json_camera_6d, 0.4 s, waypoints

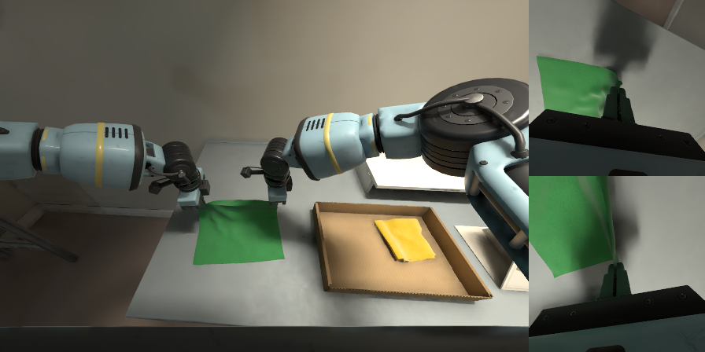R 33 82 611, 0 61 79, -6 -79 61, 2. L -202 93 602, 0 61 79, -6 -79 61, 3. Base. Head 0 46. Camera 577, 0 -70 -72
{"right": {"position": [0.033, 0.082, 0.611], "rotation": [-0.998, 0.049, -0.033, -0.059, -0.789, 0.612], "gripper": 0.002}, "left": {"position": [-0.202, 0.093, 0.602], "rotation": [-0.998, 0.046, -0.037, -0.059, -0.791, 0.609], "gripper": 0.003}, "base": [0.000, 0.000, 0.000], "head": [-0.001, 0.798]}

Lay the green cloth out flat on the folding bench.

{"right": {"position": [0.036, 0.134, 0.572], "rotation": [-0.998, 0.050, -0.030, -0.058, -0.875, 0.481], "gripper": 0.000}, "left": {"position": [-0.197, 0.145, 0.563], "rotation": [-0.998, 0.051, -0.030, -0.059, -0.873, 0.484], "gripper": 0.000}, "base": [0.000, 0.000, 0.000], "head": [-0.001, 0.798]}
